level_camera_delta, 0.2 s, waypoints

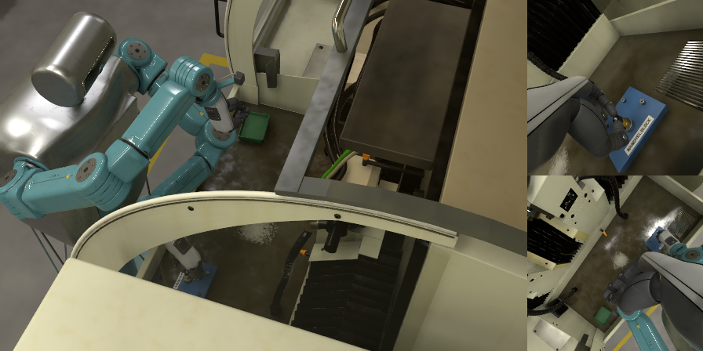R -47 1196 1108, 48 50 72, -6 84 -54, 0, tips 15 48 122, 23 49 125, 8 49 124. L -196 1618 913, 0 100 0, -81 0 59, 3, tips 18 -33 106, 18 -58 107, 6 -43 74. Base. Camera 1666, 0 79 61, 100 0 0

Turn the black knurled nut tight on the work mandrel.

R500500500500500500501t504526485i496479488m498490494 L501501499500539500498t501493497i501504498m500500498
